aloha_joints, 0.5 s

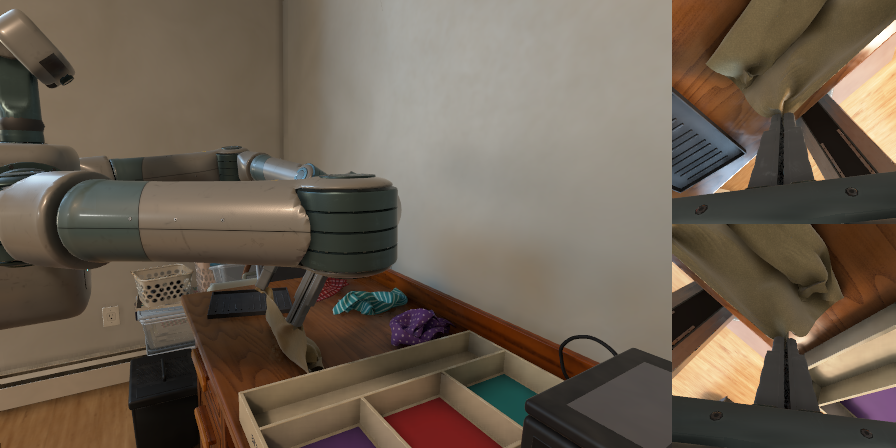R joints 94 49 -93 109 -62 102 -150, 454 -263 118, -47 3 -88, 46 -84 -27, 2. L joints 97 6 -97 87 125 -91 41, 463 -72 126, -47 3 -88, -56 -78 27, 2. Torso joints 578. Base. Camera 158 -876 423, 52 84 -18, 85 -52 2
[1.699, 0.096, -1.685, 1.526, 2.179, -1.587, 0.719, 0.02, 1.641, 0.861, -1.624, 1.903, -1.085, 1.773, -2.615, 0.01, 0.578, 0.000, 0.000, 0.000]

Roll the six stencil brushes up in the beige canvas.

[1.668, 0.060, -1.670, 1.365, 2.205, -1.683, 0.590, 0.02, 1.625, 0.810, -1.623, 1.773, -1.060, 1.834, -2.690, 0.02, 0.578, 0.000, 0.000, 0.000]
